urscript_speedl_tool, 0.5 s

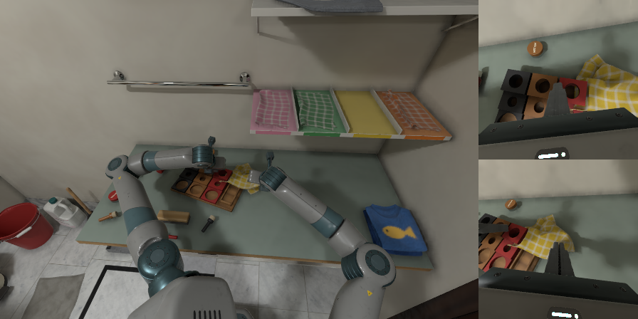R 66 747 627, -12 75 65, 97 23 -9, 2. L -133 772 712, 5 85 52, 100 0 -9, 0. Base. Camera 834, -2 71 71, 100 3 0

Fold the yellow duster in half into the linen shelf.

speedl(in_tool([-0.001, 0.002, 0.002, 0.00, 0.00, 0.00]), a=5) # right
rq_move(252) # right
speedl(in_tool([0.005, 0.000, -0.010, -0.02, 0.00, 0.05]), a=5) # left
rq_move(255) # left
set_base([0.000, 0.000, 0.000])
